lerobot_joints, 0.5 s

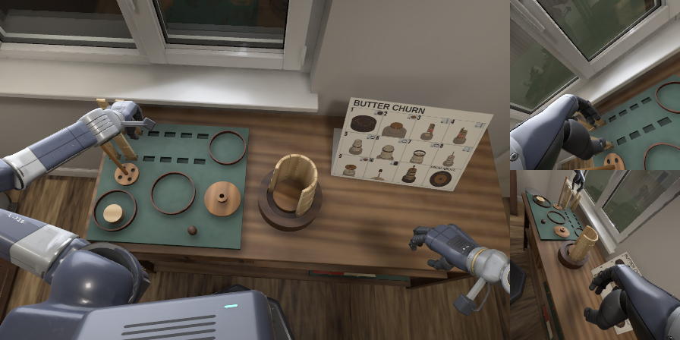R joints 90 97 -94 100 125 -61 -55, 404 -340 353, 0 0 -100, 57 82 0, 32, tips 15 23 124, 24 70 126, 6 70 125, -10 40 66, -22 38 59. L joints 82 103 -117 97 66 -35 58, 471 470 277, 0 0 -100, -91 -41 0, 32, tips 14 -23 124, 23 -70 126, 7 -70 126, -10 -40 66, -21 -39 60. Torso joints 732. Base. Camera 123 -34 1195, 36 14 -92, 38 -93 0
{"right_j1.pos": 90.4, "right_j2.pos": 96.6, "right_j3.pos": -93.8, "right_j4.pos": 99.9, "right_j5.pos": 125.5, "right_j6.pos": -61.2, "right_j7.pos": -54.9, "right_grip.pos": 33, "right_thumb_x.pos": 14.8, "right_thumb_y.pos": 23.3, "right_thumb_z.pos": 124.5, "right_index_x.pos": 24.1, "right_index_y.pos": 70.4, "right_index_z.pos": 125.9, "right_middle_x.pos": 6.2, "right_middle_y.pos": 69.9, "right_middle_z.pos": 125.0, "right_ring_x.pos": -10.0, "right_ring_y.pos": 39.9, "right_ring_z.pos": 65.9, "right_little_x.pos": -21.7, "right_little_y.pos": 38.5, "right_little_z.pos": 59.5, "left_j1.pos": 81.9, "left_j2.pos": 103.2, "left_j3.pos": -117.3, "left_j4.pos": 97.3, "left_j5.pos": 65.5, "left_j6.pos": -35.1, "left_j7.pos": 58.3, "left_grip.pos": 34, "left_thumb_x.pos": 14.4, "left_thumb_y.pos": -23.1, "left_thumb_z.pos": 124.4, "left_index_x.pos": 23.4, "left_index_y.pos": -70.1, "left_index_z.pos": 125.5, "left_middle_x.pos": 6.6, "left_middle_y.pos": -70.4, "left_middle_z.pos": 125.6, "left_ring_x.pos": -9.7, "left_ring_y.pos": -40.0, "left_ring_z.pos": 66.1, "left_little_x.pos": -21.0, "left_little_y.pos": -38.7, "left_little_z.pos": 59.7, "t1.pos": 731.9, "forward.pos": 0.0, "left.pos": 0.0, "turn_left.pos": 0.0}

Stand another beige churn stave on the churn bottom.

{"right_j1.pos": 90.4, "right_j2.pos": 96.6, "right_j3.pos": -93.7, "right_j4.pos": 99.8, "right_j5.pos": 125.5, "right_j6.pos": -61.3, "right_j7.pos": -55.0, "right_grip.pos": 33, "right_thumb_x.pos": 14.9, "right_thumb_y.pos": 22.9, "right_thumb_z.pos": 124.4, "right_index_x.pos": 23.3, "right_index_y.pos": 71.3, "right_index_z.pos": 125.9, "right_middle_x.pos": 6.2, "right_middle_y.pos": 69.4, "right_middle_z.pos": 124.9, "right_ring_x.pos": -10.0, "right_ring_y.pos": 39.8, "right_ring_z.pos": 65.9, "right_little_x.pos": -21.5, "right_little_y.pos": 38.5, "right_little_z.pos": 59.5, "left_j1.pos": 86.0, "left_j2.pos": 96.1, "left_j3.pos": -115.8, "left_j4.pos": 78.2, "left_j5.pos": 93.8, "left_j6.pos": -30.0, "left_j7.pos": 12.9, "left_grip.pos": 33, "left_thumb_x.pos": 14.5, "left_thumb_y.pos": -23.2, "left_thumb_z.pos": 124.4, "left_index_x.pos": 23.4, "left_index_y.pos": -70.2, "left_index_z.pos": 125.5, "left_middle_x.pos": 6.6, "left_middle_y.pos": -70.5, "left_middle_z.pos": 125.6, "left_ring_x.pos": -9.8, "left_ring_y.pos": -39.9, "left_ring_z.pos": 66.0, "left_little_x.pos": -20.8, "left_little_y.pos": -38.7, "left_little_z.pos": 59.7, "t1.pos": 731.2, "forward.pos": 0.0, "left.pos": 0.0, "turn_left.pos": 0.0}
